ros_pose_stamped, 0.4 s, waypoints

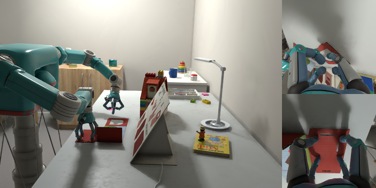R 333 -49 15, 0 0 -100, -72 69 0, 72, tips 0 -43 123, 43 0 123, 0 42 123, -43 0 123. L 417 279 38, -1 -58 -82, 1 82 -58, 6, tips 0 0 123, 19 0 91, 0 -19 91, -19 0 91. Base. Camera 645 -1297 538, -4 97 -23, 100 4 2
right_pose: {position: {x: 0.3329, y: -0.0487, z: 0.0150}, orientation: {x: -0.393, y: 0.920, z: 0.001, w: 0.001}}
right_gripper: {position: 0.0720}
right_thumb: {thumb_x: 0.0000, thumb_y: -0.0431, thumb_z: 0.1229}
right_index: {index_x: 0.0435, index_y: 0.0000, index_z: 0.1228}
right_middle: {middle_x: 0.0000, middle_y: 0.0423, middle_z: 0.1229}
right_ring: {ring_x: -0.0435, ring_y: 0.0000, ring_z: 0.1229}
left_pose: {position: {x: 0.4175, y: 0.2790, z: 0.0383}, orientation: {x: -0.003, y: -0.953, z: 0.302, w: 0.002}}
left_gripper: {position: 0.0059}
left_thumb: {thumb_x: 0.0000, thumb_y: 0.0003, thumb_z: 0.1230}
left_index: {index_x: 0.0193, index_y: 0.0000, index_z: 0.0913}
left_middle: {middle_x: 0.0000, middle_y: -0.0190, middle_z: 0.0912}
left_ring: {ring_x: -0.0194, ring_y: 0.0000, ring_z: 0.0910}
base: {forward: 0.0000, left: 0.0000, turn_left: 0.000}

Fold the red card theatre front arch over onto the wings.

right_pose: {position: {x: 0.3317, y: -0.0510, z: 0.0062}, orientation: {x: -0.391, y: 0.920, z: 0.000, w: 0.002}}
right_gripper: {position: 0.0728}
right_thumb: {thumb_x: 0.0000, thumb_y: -0.0429, thumb_z: 0.1229}
right_index: {index_x: 0.0479, index_y: 0.0000, index_z: 0.1245}
right_middle: {middle_x: 0.0000, middle_y: 0.0433, middle_z: 0.1229}
right_ring: {ring_x: -0.0404, ring_y: 0.0000, ring_z: 0.1229}
left_pose: {position: {x: 0.4140, y: 0.2835, z: 0.0159}, orientation: {x: -0.003, y: -0.953, z: 0.301, w: 0.002}}
left_gripper: {position: 0.0065}
left_thumb: {thumb_x: 0.0000, thumb_y: 0.0003, thumb_z: 0.1238}
left_index: {index_x: 0.0194, index_y: 0.0000, index_z: 0.0912}
left_middle: {middle_x: 0.0000, middle_y: -0.0191, middle_z: 0.0911}
left_ring: {ring_x: -0.0199, ring_y: 0.0000, ring_z: 0.0905}
base: {forward: -0.0002, left: 0.0000, turn_left: 0.000}
